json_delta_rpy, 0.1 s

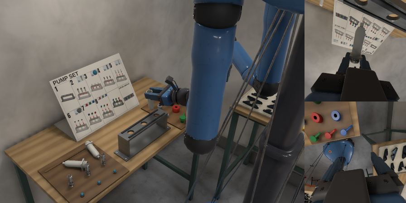R 300 -350 981, 0 0 -100, 0 -100 0, 94. L 444 27 1031, 96 11 -25, -14 98 -12, 33. Base. Camera -261 859 1710, 53 -64 -55, -76 -65 2

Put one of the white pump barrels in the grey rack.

{"left": {"position": {"x": -4.7, "y": -7.5, "z": 0.9}, "rotation": {"roll": 1.9, "pitch": -1.1, "yaw": -2.1}, "grip": 0.29}}
